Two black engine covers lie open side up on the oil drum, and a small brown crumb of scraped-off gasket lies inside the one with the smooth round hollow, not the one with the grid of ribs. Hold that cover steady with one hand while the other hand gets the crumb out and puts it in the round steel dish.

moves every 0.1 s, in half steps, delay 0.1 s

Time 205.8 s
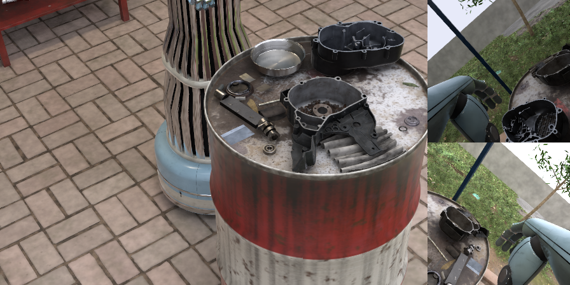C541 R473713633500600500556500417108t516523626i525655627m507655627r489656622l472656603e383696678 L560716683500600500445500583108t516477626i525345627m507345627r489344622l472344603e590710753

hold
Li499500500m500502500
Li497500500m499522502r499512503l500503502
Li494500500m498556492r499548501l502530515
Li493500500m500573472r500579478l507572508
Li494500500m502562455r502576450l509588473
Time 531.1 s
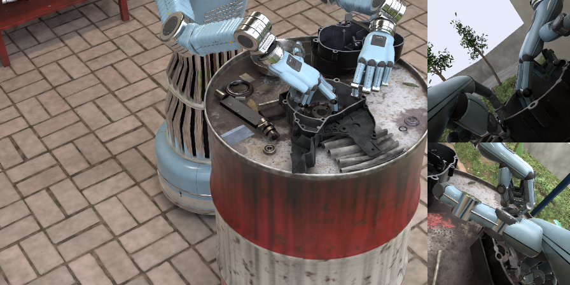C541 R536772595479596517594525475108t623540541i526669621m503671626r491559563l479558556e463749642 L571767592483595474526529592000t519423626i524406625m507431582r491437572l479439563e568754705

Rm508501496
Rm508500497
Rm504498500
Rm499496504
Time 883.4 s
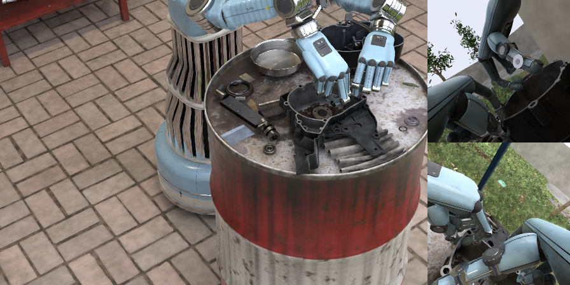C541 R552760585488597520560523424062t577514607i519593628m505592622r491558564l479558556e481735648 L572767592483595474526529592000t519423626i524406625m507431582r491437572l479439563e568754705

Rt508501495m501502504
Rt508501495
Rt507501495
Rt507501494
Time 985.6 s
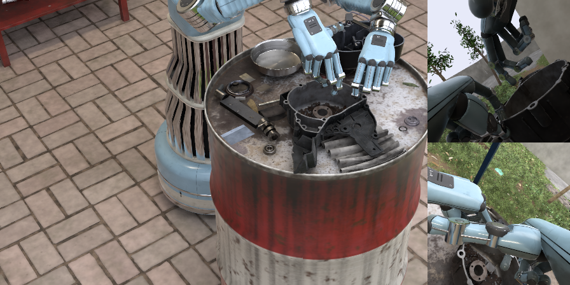C541 R546752596485595526552530420072t597525594i517651627m506576595r490563572l479561563e475733646 L572767592483595474526529592000t519423626i524406625m507431582r491437572l479439563e568754705

Rt433502521i500495501r500500499
Rt467504504i500499500
Rt489501499i500501500
Rr500501500
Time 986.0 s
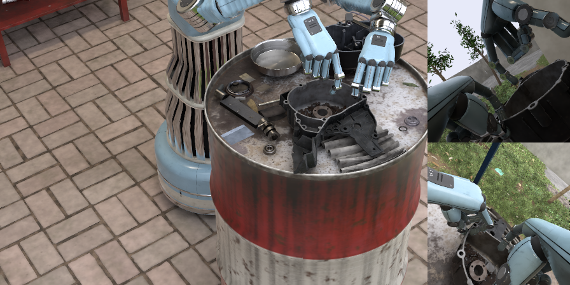C541 R546752596485595526552530420066t519527627i516649628m507569581r491562571l479561562e475733646 L572767592483595474526529592000t519423626i524406625m507431582r491437572l479439563e568754705

Rt497501500
hold
hold
Rt509496500m498503507r499498503l500500505
hold
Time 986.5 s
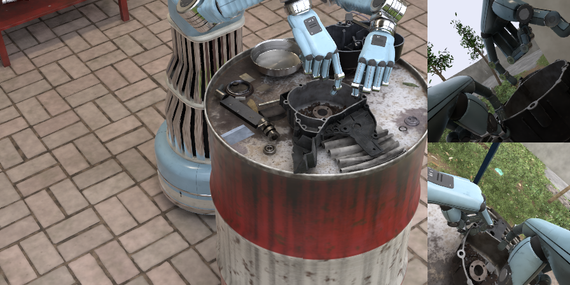C541 R546752596485595526552530420066t518527627i516650627m507569583r491563572l479561563e475733646 L572767592483595474526529592000t519423626i524406625m507431582r491437572l479439563e568754705

Rt509496500m498504507r499498503l501500505
Rt509497499m500504507r500498503l501500504
Rt509498499m500505507r500498503l502500503
Rt509498499m500505507r500498503l502500503
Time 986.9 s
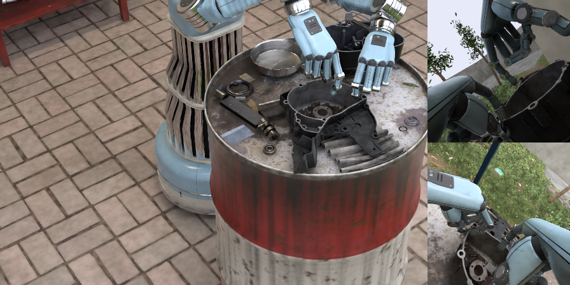C541 R546752596485595526552530420074t532522626i516650627m505575594r490560578l479560569e475733646 L572767592483595474526529592000t519423626i524406625m507431582r491437572l479439563e568754705

Rt509499499m500506507r500499502l502500503
Rt509499498m500506507
Rt509500498m500506507l501500501
Rt509500498m500507506
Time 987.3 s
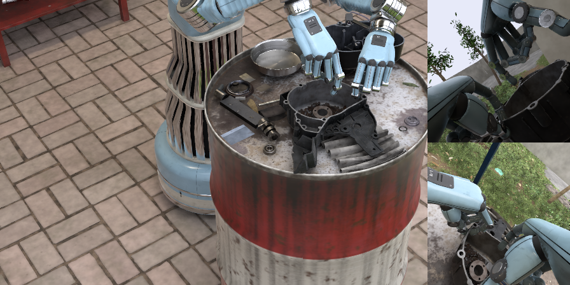C541 R546752596485595526552530420078t542521624i516650627m505581602r490559580l480560571e475733646 L572767592483595474526529592000t519423626i524406625m507431582r491437572l479439563e568754705

Rt509500498m501507506
Rt509499497m500508506
Rt509500497m500508506
Rt509500497m500508505
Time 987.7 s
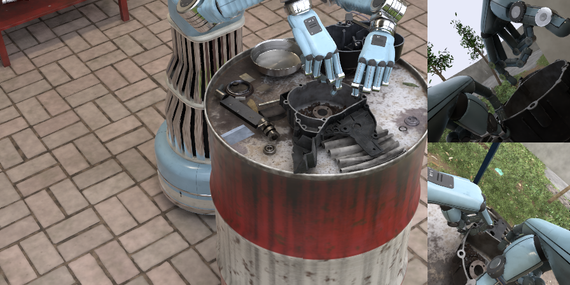C541 R546752596485595526552530420083t553521621i517651627m505590609r490559580l480560571e475733646 L572767592483595474526529592000t519423626i524406625m507431582r491437572l479439563e568754705

Rt509500497m500509505
Rt509500496m500509505
Rt508500496m500509504
Rt508500496m500510504
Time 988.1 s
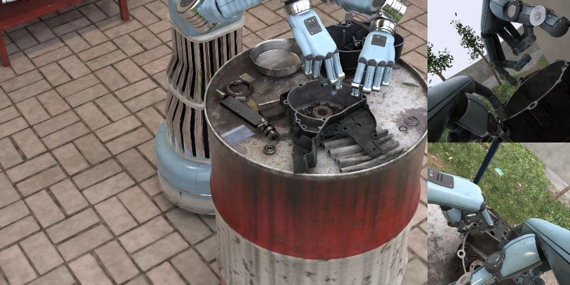C541 R546752596485595526552530420088t565522617i517651627m505601616r490559580l480560571e475733646 L572767592483595474526529592000t519423626i524406625m507431582r491437572l479439563e568754705

Rt508500496m501510504
Rt508500495i499499500m501510503
Rt508500495m501511503
Rt508501495m500511502
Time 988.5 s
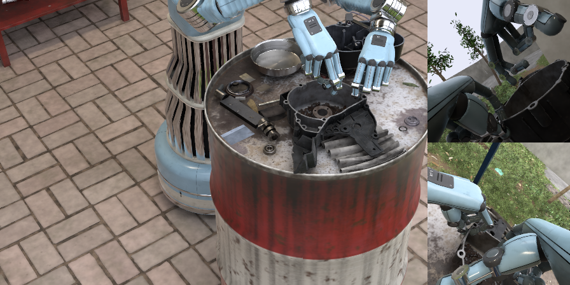C541 R546752596485595526552530420095t575521612i517651627m506613620r490559580l480560571e475733646 L572767592483595474526529592000t519423626i524406625m507431582r491437572l479439563e568754705

Rt507494493m500511502
Rt506492492m500511502
Rt506494492m501512501
Rt507500494m501512501
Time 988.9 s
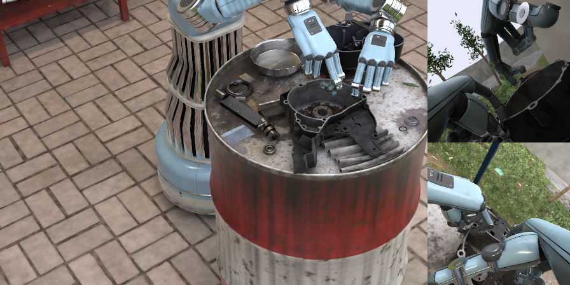C541 R546752596485595526552530420108t583515603i517651627m505626623r490559580l480560571e475733646 L572767592483595474526529592000t519423626i524406625m507431582r491437572l479439563e568754705

Rt507502495m501512500
Rt507501494m501512500
Rt507501494m501510500
Rt507502494m501508501
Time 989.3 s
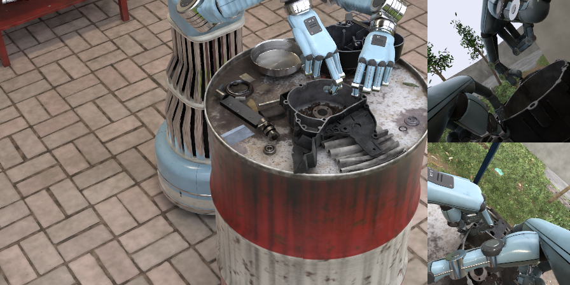C541 R546752596485595526552530420108t592516596i517651627m505640623r490559580l480560571e475733646 L572767592483595474526529592000t519423626i524406625m507431582r491437572l479439563e568754705

Rt507503494m501506501
Rt506503494m501505501
Rt506503493m501505501
Rt506503493m501504501
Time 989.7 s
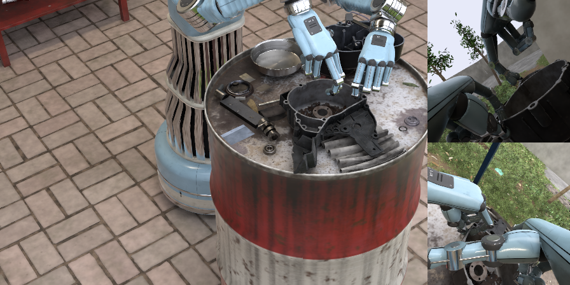C541 R546752596485595526552530420108t601522589i517651627m505647625r490559580l480560571e475733646 L572767592483595474526529592000t519423626i524406625m507431582r491437572l479439563e568754705

Rt506503493m501504501
Rt505503493m501504501
Rt505504493m501504501
Rt505504493m501504501
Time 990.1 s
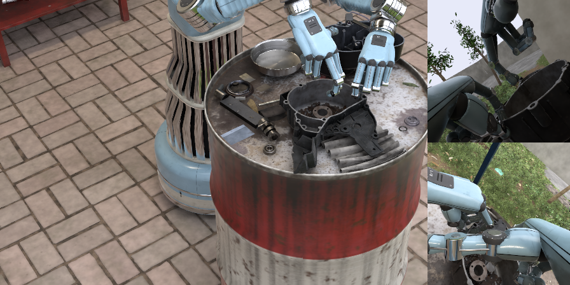C541 R546752596485595526552530420107t608527580i517651627m505651626r490559580l480560571e475733646 L572767592483595474526529592000t519423626i524406625m507431582r491437572l479439563e568754705

Rt505502492m501504501
Rt504502492m501504501
Rt504502492m501504501
Rt504502492
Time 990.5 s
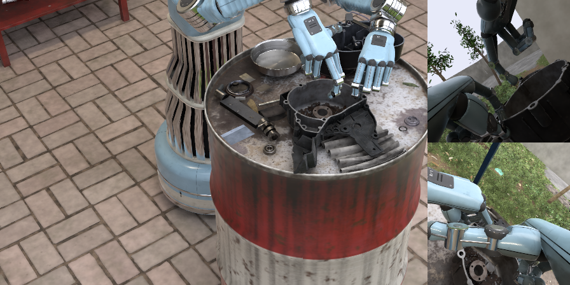C541 R546752596485595526552530420106t614531571i517650627m505657627r490559580l480560571e475733646 L572767592483595474526529592000t519423626i524406625m507431582r491437572l479439563e568754705

Rt504501492
Rt503502492
Rt503502492
Rt503502492
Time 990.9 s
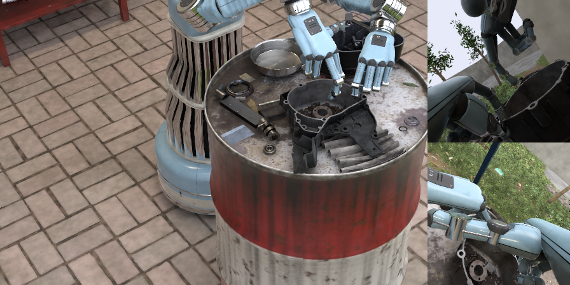C541 R546752596485595526552530420104t618533561i517650627m505658627r490559580l480560571e475733646 L572767592483595474526529592000t519423626i524406625m507431582r491437572l479439563e568754705

Rt503501491
Rt502502491
Rt502502491
Rt502503491
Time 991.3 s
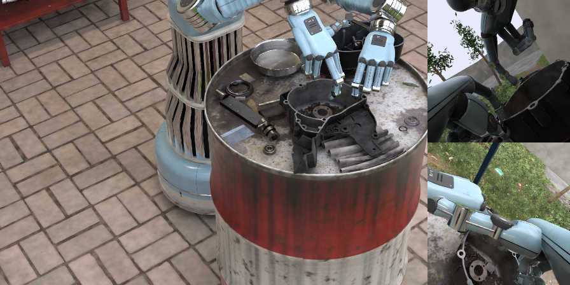C541 R546752596485595526552530420100t622537549i517650627m505658627r490559580l480560571e475733646 L572767592483595474526529592000t519423626i524406625m507431582r491437572l479439563e568754705

Rt502501491
Rt501501493
Rt500500499
R500496500t500500499
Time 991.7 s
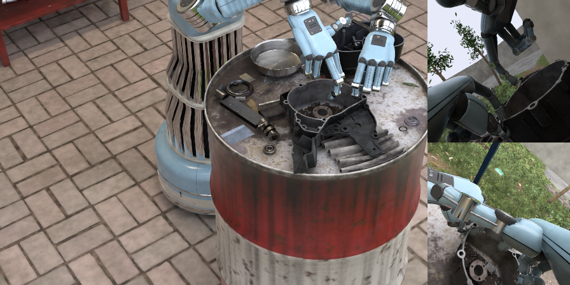C541 R546752596485595526552530420099t623539542i517650627m505658627r490559580l480560571e475733646 L572767592483595474526529592000t519423626i524406625m507431582r491437572l479439563e568754705

Rt500500499
R500496503
hold
hold
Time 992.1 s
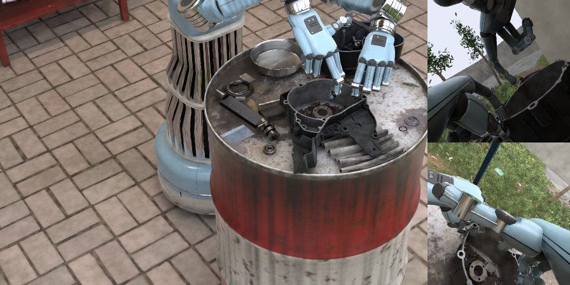C541 R546751596485595526552530420099t623540541i518651628m505658627r490559580l480560571e475733646 L572767592483595474526529592000t519423626i524406625m507431582r491437572l479439563e568754705

hold
Ri501502500
hold
hold
Ri501502500
hold
hold
Ri501502500
hold
hold
Ri501502499
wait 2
Ri501500500
Ri501499500
hold
Ri501499500
Ri501499500
hold
Ri501499500
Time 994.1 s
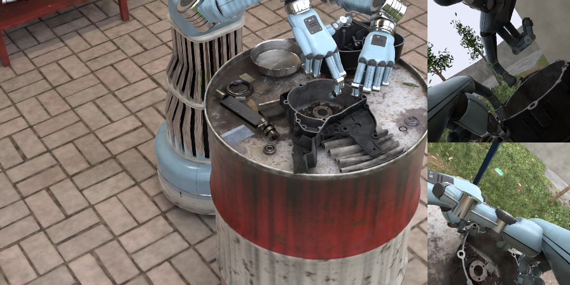C541 R546751596485595526552530420100t623539541i523653627m506658628r490559580l480560571e475733646 L572767592483595474526529592000t519423626i524406625m507431582r491437572l479439563e568754705

Ri501499500
hold
Ri501499501
hold
Ri501499500
Ri501500500
hold
Ri501500500
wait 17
Rt496495517i491499500m499465501r500504492l500501491
Rt480489547m500418471
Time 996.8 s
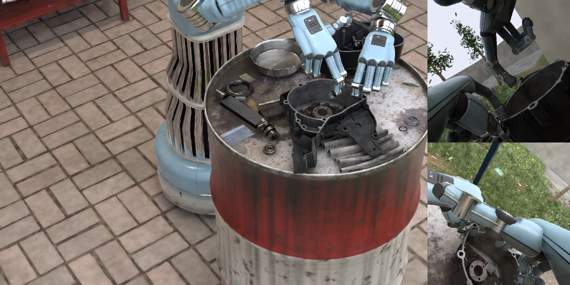C541 R546751596485595526552530420097t623539544i523652628m506651629r490560578l479560570e475733646 L572767592483595474526529592000t519423626i524406625m507431582r491437572l479439563e568754705

Rt454486567m501418453
Rt426490565
Rt412497541
Rt436502518i500496501r500500499l501500499
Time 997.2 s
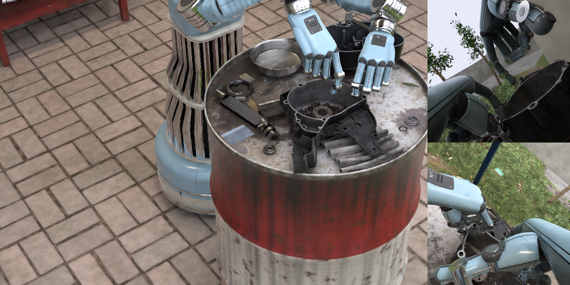C541 R546751596485595526552530420071t551523623i516651628m507570583r490563572l479561563e475733646 L572767592483595474526529592000t519423626i524406625m507431582r491437572l479439563e568754705

Rt468504503i500500499l501500500
Rt490502499i500501500
hold
Ri500501500
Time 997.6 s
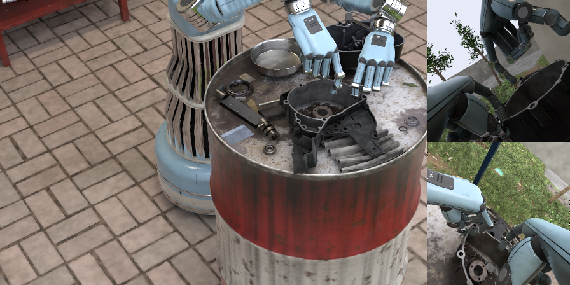C541 R546751596485595526552530420066t517528626i516651628m507569582r491563571l479561562e475733646 L572767592483595474526529592000t519423626i524406625m507431582r491437572l479439563e568754705

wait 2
Rt509497500m498503507r499498504l500500505
hold
Rt509497500m499504507
Rt509497499m500504507r500498503l501500504
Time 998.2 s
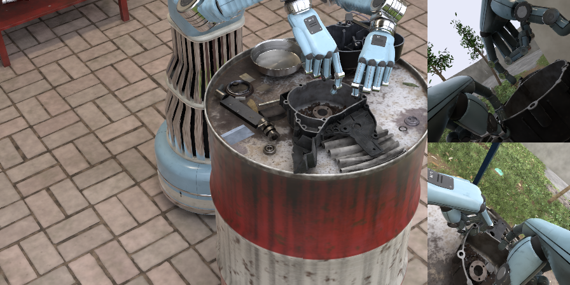C541 R546751596485595526552530420070t525525626i516651627m505572589r490561576l479561567e475733646 L572767592483595474526529592000t519423626i524406625m507431582r491437572l479439563e568754705

Rt509497499m500505507r500498503l502500503
Rt509497499m500505507r500498503l502500503
Rt509497499m500506507l502500503
Rt509498498m500506507
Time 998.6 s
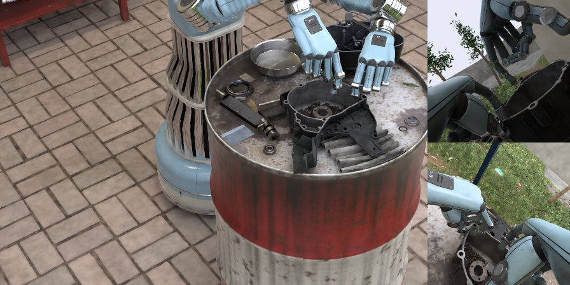C541 R546751596485595526552530420076t536522625i516651627m505578597r490559579l480560570e475733646 L572767592483595474526529592000t519423626i524406625m507431582r491437572l479439563e568754705

Rt509499498m500506507
Rt509500498m500507506
Rt509499498m501507506
Rt509499497m500508506
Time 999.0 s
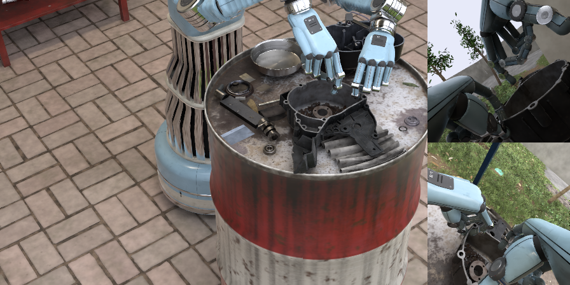C541 R546751596485595526552530420081t548521623i516651627m505586606r490559580l480560571e475733646 L572767592483595474526529592000t519423626i524406625m507431582r491437572l479439563e568754705

Rt509500497m500508506
Rt509500497m500508505
Rt509500497m500509505
Rt509500496m500509505
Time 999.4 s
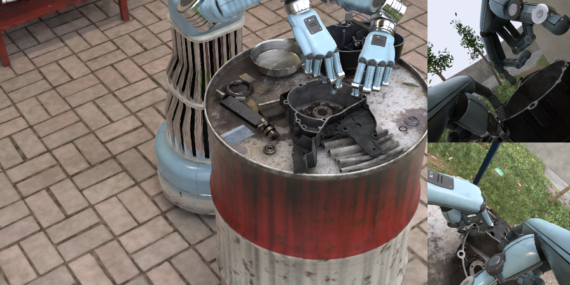C541 R546751596485595526552530420086t559521619i517651627m505596613r490559580l480560571e475733646 L572767592483595474526529592000t519423626i524406625m507431582r491437572l479439563e568754705

Rt508500496m500509504
Rt508500496m500510504
Rt508500496m501510504
Rt508500495m501510503
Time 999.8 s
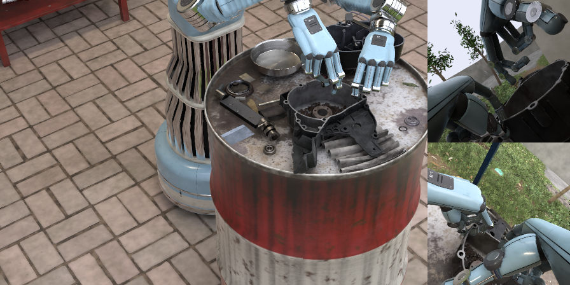C541 R546751596485595526552530420093t571521614i517651627m505609619r490559580l480560571e475733646 L572767592483595474526529592000t519423626i524406625m507431582r491437572l479439563e568754705

Rt508501495m501511503
Rt508501495m500511502
Rt507494493m500511502
Rt506492492m500511501
